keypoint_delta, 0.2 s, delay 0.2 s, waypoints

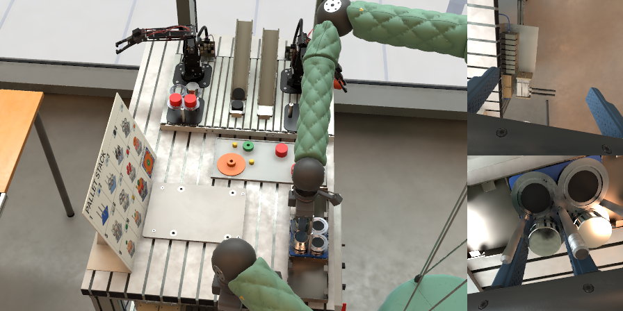R 191 1552 1020, 0 100 0, -10 0 -100, 46. L -2 1324 636, 0 100 0, -20 0 -98, 110. Base. Camera 1601, 0 78 63, 100 0 0

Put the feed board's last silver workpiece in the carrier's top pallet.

R494470550502499510499500494 L500500500500500500500500500 B500501500
